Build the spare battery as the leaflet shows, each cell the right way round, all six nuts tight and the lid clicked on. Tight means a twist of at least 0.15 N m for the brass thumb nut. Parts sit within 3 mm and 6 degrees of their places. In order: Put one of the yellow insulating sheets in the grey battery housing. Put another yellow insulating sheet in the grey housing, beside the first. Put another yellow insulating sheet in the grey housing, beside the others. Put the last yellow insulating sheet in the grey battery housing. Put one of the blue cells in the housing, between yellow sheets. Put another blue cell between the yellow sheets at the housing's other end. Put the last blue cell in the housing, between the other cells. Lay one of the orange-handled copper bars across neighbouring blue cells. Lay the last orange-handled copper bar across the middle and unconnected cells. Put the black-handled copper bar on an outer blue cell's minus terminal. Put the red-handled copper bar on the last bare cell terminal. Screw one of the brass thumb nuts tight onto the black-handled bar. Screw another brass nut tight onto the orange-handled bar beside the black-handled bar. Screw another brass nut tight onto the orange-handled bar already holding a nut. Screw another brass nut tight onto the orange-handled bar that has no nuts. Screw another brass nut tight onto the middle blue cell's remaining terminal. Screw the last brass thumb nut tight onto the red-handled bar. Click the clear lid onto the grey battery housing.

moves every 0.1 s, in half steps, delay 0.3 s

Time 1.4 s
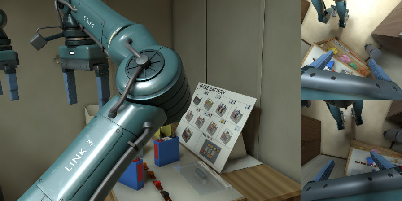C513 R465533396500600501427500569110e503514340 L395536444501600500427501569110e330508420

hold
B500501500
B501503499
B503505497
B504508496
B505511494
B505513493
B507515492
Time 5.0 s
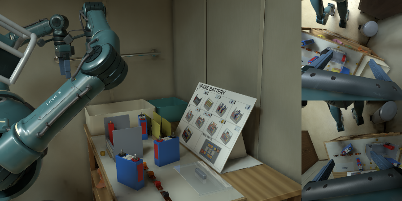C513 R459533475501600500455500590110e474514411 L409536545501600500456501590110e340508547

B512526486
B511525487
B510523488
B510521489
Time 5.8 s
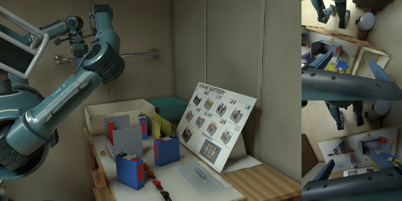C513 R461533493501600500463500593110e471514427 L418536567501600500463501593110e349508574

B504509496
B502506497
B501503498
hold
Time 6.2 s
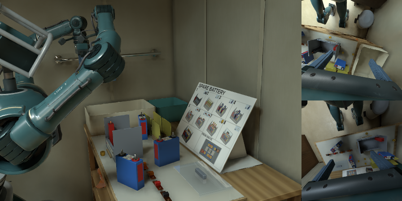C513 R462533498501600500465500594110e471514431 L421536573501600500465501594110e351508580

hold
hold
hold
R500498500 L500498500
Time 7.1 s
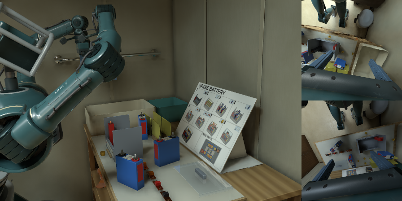C513 R463532499501600500466500594110e471513432 L421535574501600500466501594110e352506581

R500458500e499458501 L500458500e501458499
R500466500e501462499 L500466500e500464503
R500480500e504472496 L500480500e497472506
hold
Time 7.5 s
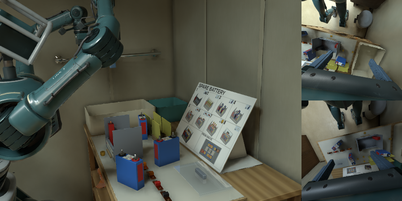C513 R462520499501600500466500594110e470501432 L421523574501600500466501594110e352494581

hold
hold
hold
hold
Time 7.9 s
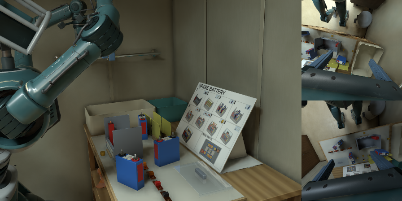C513 R463517499501600500466500594110e471497432 L421520573501600500466501594110e352491581

hold
L499500504
L497500508497500497500
L494502517496498496500e486510505
L491504523494498494500e482512504
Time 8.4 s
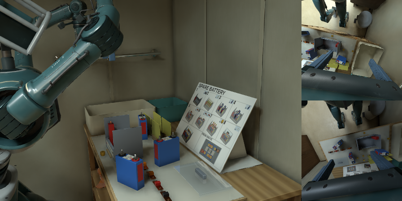C513 R463517499501600500466500594110e471497432 L421520574501600500466501594110e352491581

L490504527493498493500e479518507
L487506532492498491500e474522511
L484508538490498490500e472528514
L482512542489500489500e470534515
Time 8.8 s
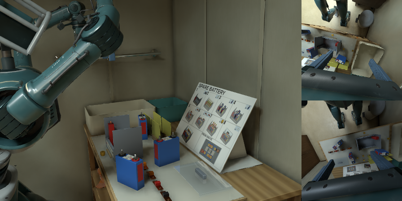C513 R463517499501600500466500594110e471497432 L420520577504600496465505594110e349493582

L484518546487500487500e470538515
L484524546486502486500e472542517
L484530546486504486500e471550519
L487536547485504484500e476554521
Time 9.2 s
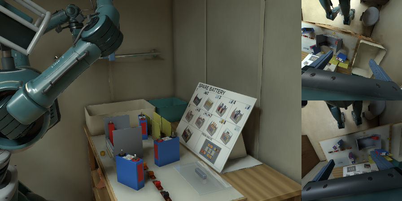C513 R463517499501600500466500594110e471497432 L416523586513598488465516592110e343499585

L492544547485506484500e480558522
L498550541485510484500e487562524
L504556535483512483500e494562523
L514562528485514481500e501566524
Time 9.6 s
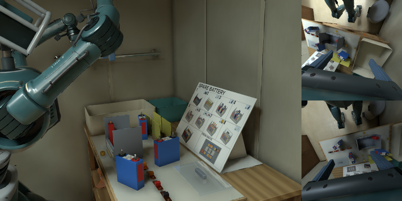C513 R462516499501600500466500594110e471497432 L413532597525593474473533590110e336514591

L524564522486518483500e512568527
L534566515487522484500e524564527
L542566506490524484500e531564526
L551564495493526484500e539558526
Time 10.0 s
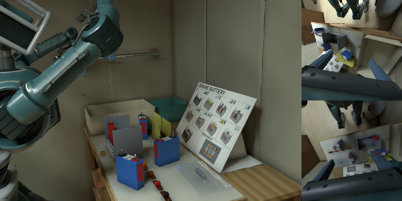C513 R462516499501600500466500594110e471497432 L417545604533585459489547588110e336529597

L499502504500500500500
hold
hold
hold
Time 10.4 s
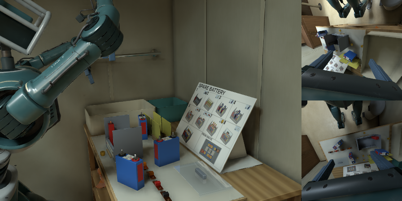C513 R463516498501600500466500594110e471497432 L421551604534582454499550587110e339534599

hold
L500500503
L507500493501506496500
L530502465500522486500
L559500426500542472500
L575494393501556460500
L568480378502562456500e562548523
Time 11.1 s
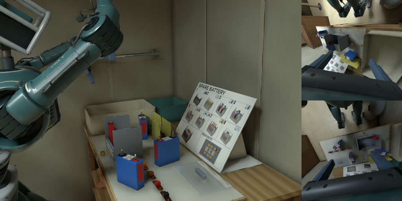C513 R462516499501600500466500594110e471497432 L422550602535581453504549587110e340536600

Re500498500 L550474385505556459500e559532518
L531480417503540472500e542516512
L513488459500518486500
L503496489499504496500
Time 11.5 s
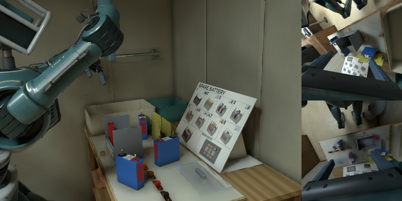C513 R463516499501600500466500594110e471497432 L436548579534572439552539576110e353545604

hold
hold
hold
hold
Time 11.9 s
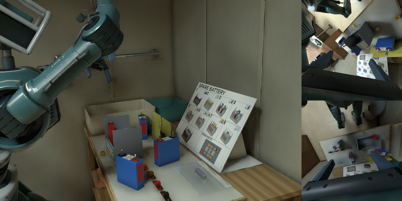C513 R462516499501600500466500594110e471497432 L439546571533569436565533568110e356546605

L503504500501502499500
L509508497501504499500
L516514496503508500500e518502504
L520518495506510500500e525500506
L523522492507512499500e528500506
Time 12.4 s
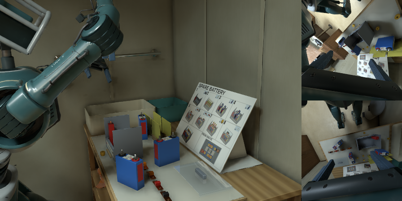C513 R462516499501600500466500594110e471497432 L440546571533569436566532568110e356546605

L527526488510514499500e537500506
L531526486513516499500e542496506
L533528485516518499500e547488505
Re500498500 L536530485518520502500e548480501
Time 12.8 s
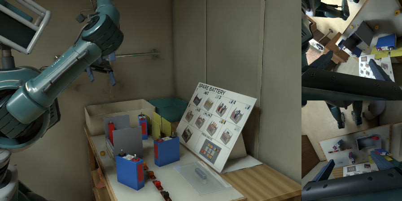C513 R463517499501600500466500594110e471497432 L445551569526573437573528563110e363546606

L534530486521522502500e551474498
L533530488525522500500e551468495
L530528493530520502500e547462494
L527522502531520503500e544456491
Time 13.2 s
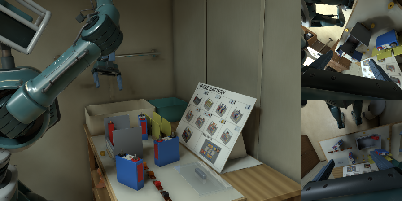C513 R463516499501600500466500594110e471496432 L453558565516582445582520554110e374542606

L524520507531520503500e541450488
L520516514534516503500e531450486
L517510520534514503500e527452485
L512506524531512503500e521456485
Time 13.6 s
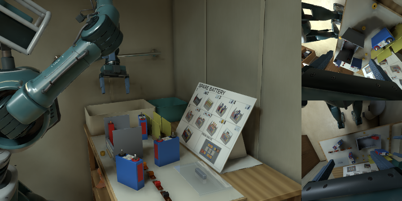C513 R463516499501600500466500594110e471497432 L459563565507593463589510544110e384533604

L510502527528510503500e516456485
L507498530525508503500e510458485
L505496526520506503500e509466486
L503494520516504502500e506476489
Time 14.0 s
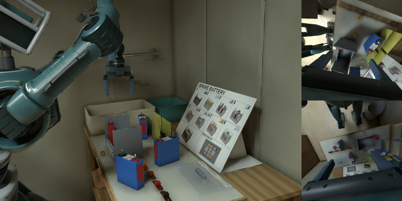C513 R463516499501600500466500594110e471497432 L462564570503599484593504538110e388525602

L501496513511502500500e502484493
L500498506
L500500503501500501500
hold
